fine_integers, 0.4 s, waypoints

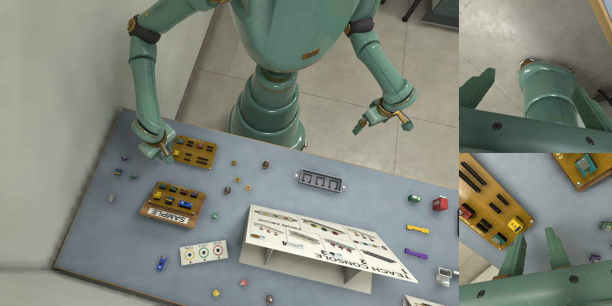R 180 -528 898, 0 1 -100, 37 -93 -1, 29. L 372 176 879, 0 0 -100, 0 -100 0, 110. Base. Camera 616 -485 1896, -32 15 -94, 41 91 0
18003,-52772,89843,-30713,-5877,-13,2864,37200,17569,87916,31416,0,-6,11000,0,0,0

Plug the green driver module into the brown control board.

18232,-55861,89520,-31292,900,21,2864,37218,17592,87896,31416,-1,-6,11000,-1,-5,-1
